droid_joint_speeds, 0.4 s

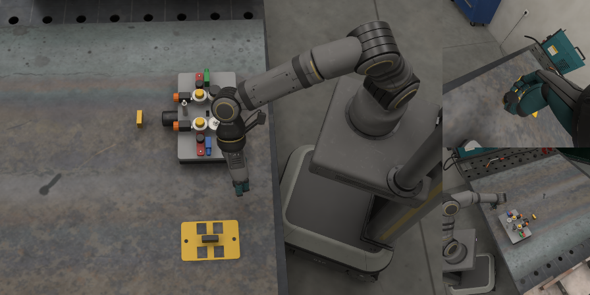R joints -54 23 -21 100 51 65 -110, 324 331 79, 0 -1 -100, -50 87 0, 24, tips 13 22 104, 20 58 105, 5 58 105. Torso joints 505. Base. Camera 216 764 1215, 14 -40 -91, -93 -36 1

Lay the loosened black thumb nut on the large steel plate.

[-0.14, 0.12, 0.00, 0.17, 0.27, -0.33, -0.07, 0.89, 0.000, 0.000, 0.000, 0.000, 0.000, 0.000, 0.000, 0.000, 0.000, 0.001, 0.000, 0.000, 0.000]
